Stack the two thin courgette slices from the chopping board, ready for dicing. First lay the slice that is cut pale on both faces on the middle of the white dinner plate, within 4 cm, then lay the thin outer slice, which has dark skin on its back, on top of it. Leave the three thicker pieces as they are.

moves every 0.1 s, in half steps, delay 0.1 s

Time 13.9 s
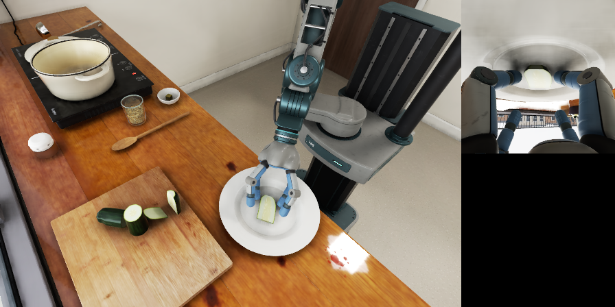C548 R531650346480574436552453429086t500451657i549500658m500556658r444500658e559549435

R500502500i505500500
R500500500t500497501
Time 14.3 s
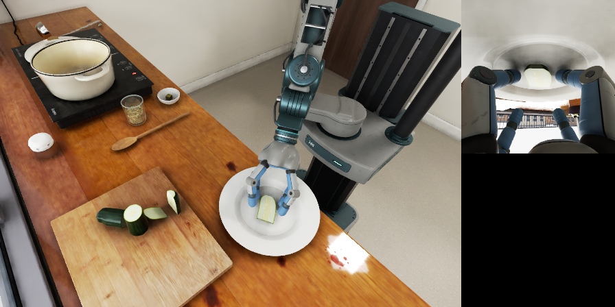C548 R531649346480574436552453429083t500449658i551500657m500552658r448500658e559549435

R499482501t500498500
R499466499t500500499i499500500
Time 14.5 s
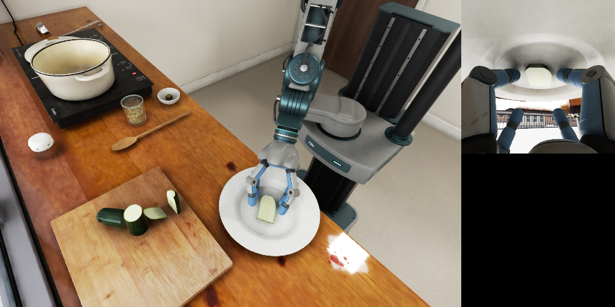C548 R531649347481574436552453429085t500448658i553500657m500551658r448500658e559549436

R491444498t500501499i498500500
R479428497
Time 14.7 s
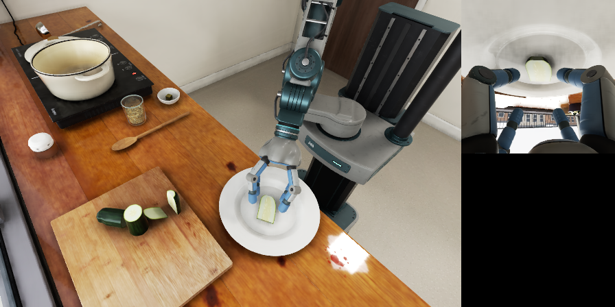C548 R531645347481574436552453429085t500448657i553500657m500551658r449500658e560549439

R462418495499506501500t500501500i498500500
R440414491497514503500
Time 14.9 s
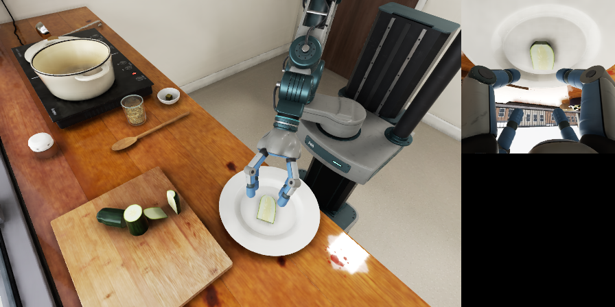C548 R527634346479574436551453428084t500448657i552500657m500551658r449500658e562549446

R423422486496522504500
R409434487493526505500
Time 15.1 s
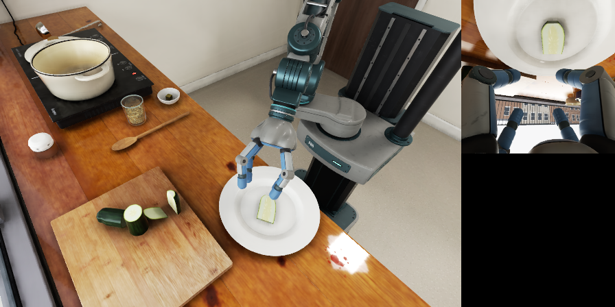C548 R521628345475573437548452426083t500449657i551500657m500551658r449500658e563549447

R402448486492528506500
R393458486490530507500
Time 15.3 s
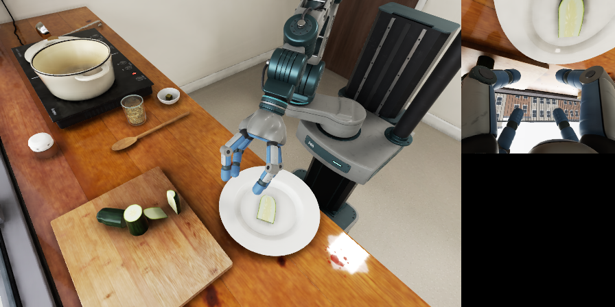C548 R512621344468571438542451423083t500449657i551500657m500551658r449500658e562549446

R392470485490532507500e472500463
R389478485490532507500
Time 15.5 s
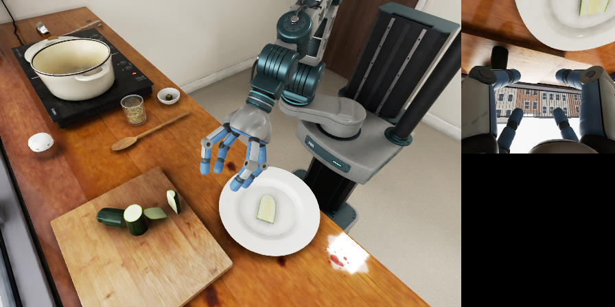C548 R500617342460569439534450421083t500449657i551500657m500551658r449500658e561549442

R396488489489528506500
R400496484489524506500
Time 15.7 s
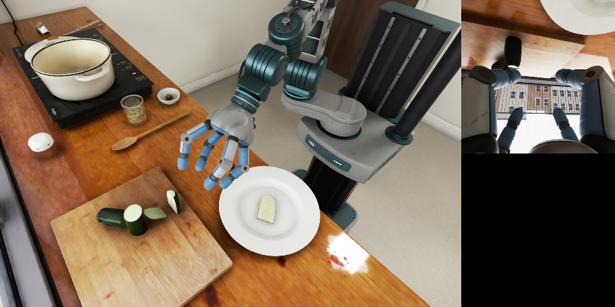C548 R486615341451565442525447419083t500449657i551500657m500551658r449500658e556550436

R409504484490520507500
R420504489492514506500
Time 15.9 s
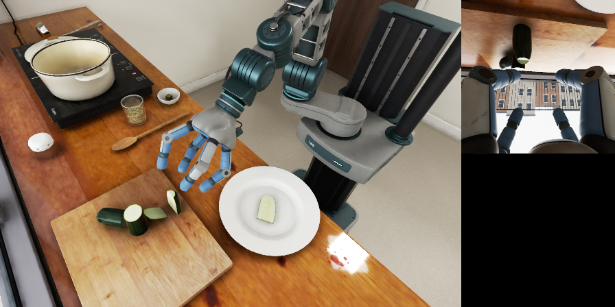C548 R478615340447563444521446419083t500449657i551500657m500551658r449500658e554550433

R433508490494510503500
R446512491497504503500
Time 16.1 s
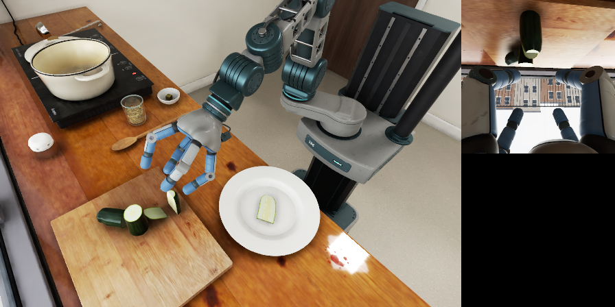C548 R469616339443561445517444419083t500449657i551500657m500551658r449500658e548552428

R464510494
R483504498
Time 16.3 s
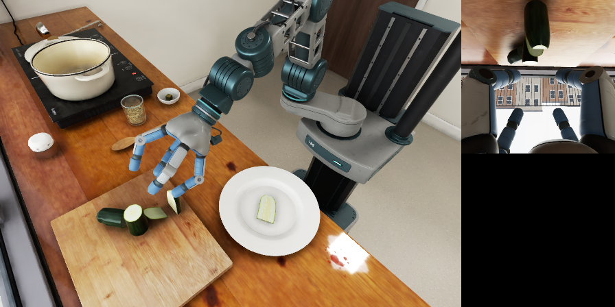C548 R465617338442560445518444419083t500449657i551500657m500551658r449500658e547553426

hold
hold
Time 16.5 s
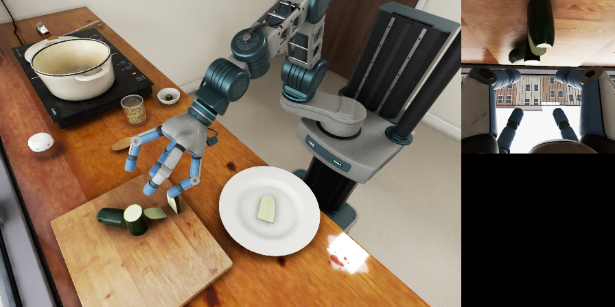C548 R464617338442560445518444419083t500449657i551500657m500551658r449500658e546554425

hold
R494516495
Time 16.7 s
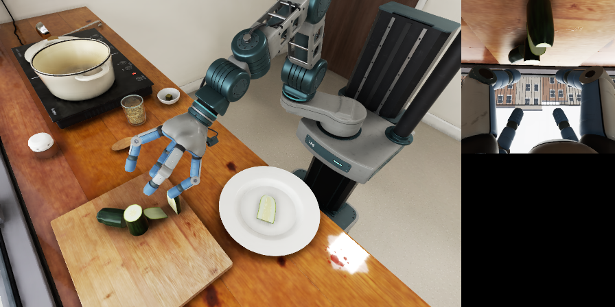C548 R464617338442560445518444419083t500449657i551500657m500551658r449500658e546554425

R487534488
R479552481
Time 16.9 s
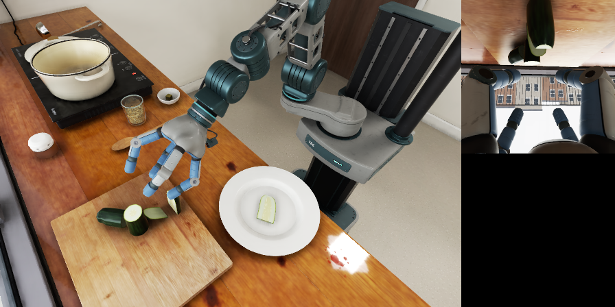C548 R463620337442560445518444419083t500449657i551500657m500551658r449500658e544555423

R478560480
R481564482
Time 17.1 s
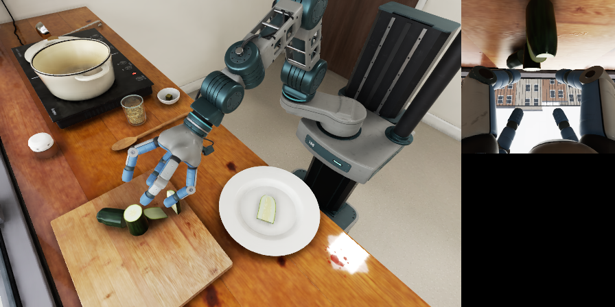C548 R461625335442560445518444419083t500449657i551500657m500551658r449500658e543556422

R484562485
R488556489
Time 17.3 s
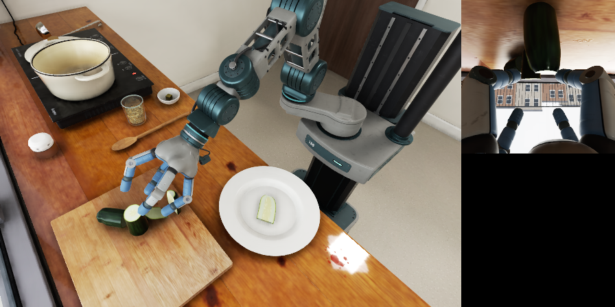C548 R459631333442560445518444419083t500449657i551500657m500551658r449500658e539558418

R491548492
R493538496
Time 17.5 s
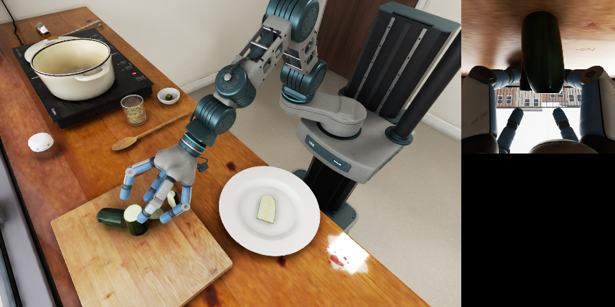C548 R457638332442560445518444419083t500449657i551500657m500551658r449500658e536561414

R494526497
R499514499
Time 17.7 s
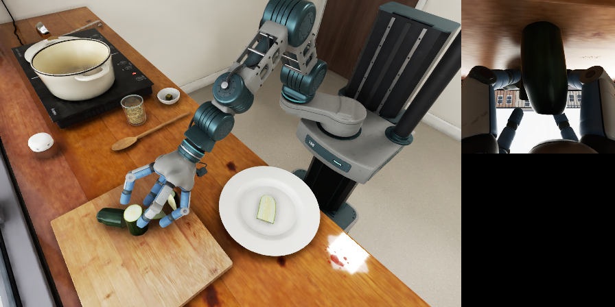C548 R457641332442560445518444419083t500449657i551500657m500551658r449500658e535562413

hold
hold
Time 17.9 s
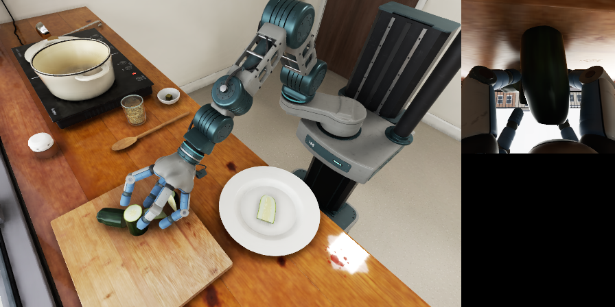C548 R457642332442560445518443419083t500449657i551500657m500551658r449500658e535563412

hold
Rt500504501i497500501
Ri498500501
Rt500505500i498500501
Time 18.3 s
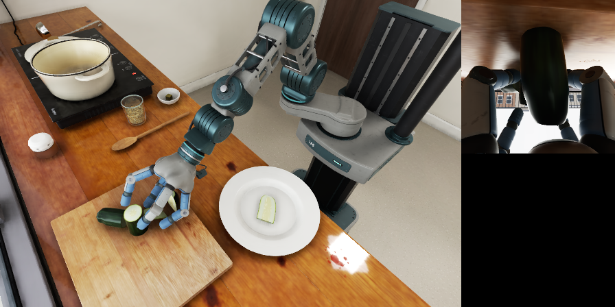C548 R457642332442560445518444419082t500450657i551500657m500551658r449500658e535563412

Rt500506500i497500501
Rt500506500i497500500
